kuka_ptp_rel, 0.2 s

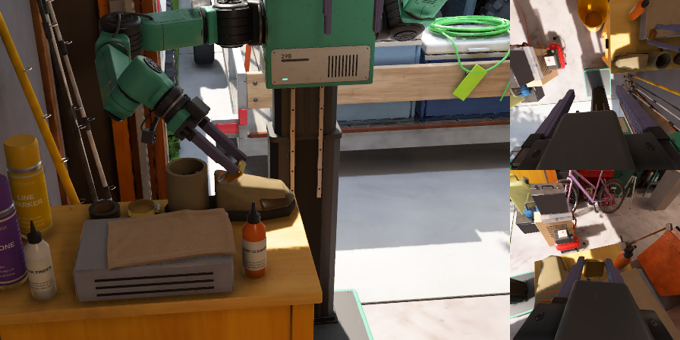R joints 98 80 -105 90 -40 60 104, 497 -222 1089, 31 71 -63, 93 -37 4, 40. L joints 132 15 -80 78 129 -115 77, 390 7 1303, 0 0 -100, 0 -100 0, 80. Torso joints 804. Camera 1693 -286 1695, -88 7 -46, 9 100 -2

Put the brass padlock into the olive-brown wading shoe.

R: PTP_REL {A1 -3.43, A2 6.94, A3 0.26, A4 -0.75, A5 8.92, A6 7.26, A7 -11.79}
R: GRIP(0.5)
L: PTP_REL {A1 -0.03, A2 0.03, A3 -0.02, A4 -0.03, A5 -0.03, A6 -0.01, A7 -0.06}
